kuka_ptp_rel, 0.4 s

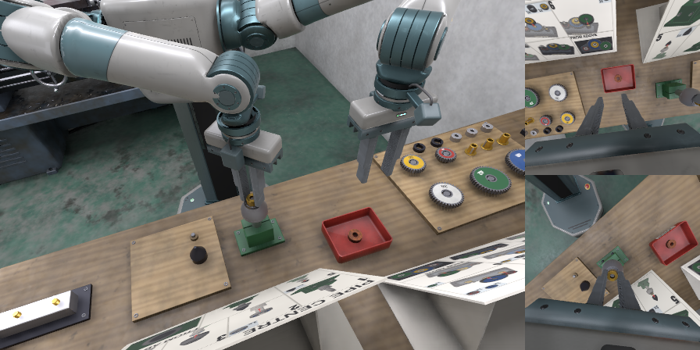R joints 113 -16 -106 74 -62 76 110, 523 233 161, 0 0 -100, 46 89 0, 23. L joints -30 115 31 109 110 -82 49, 499 479 196, 0 0 -100, 31 -95 0, 43. Torso joints 680. Base. Camera 917 305 644, -68 -8 -73, -2 100 -8

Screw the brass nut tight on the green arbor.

R: PTP_REL {A1 3.78, A2 -1.62, A3 -5.37, A4 -0.54, A5 6.95, A6 -3.76, A7 37.99}
R: GRIP(14.3)
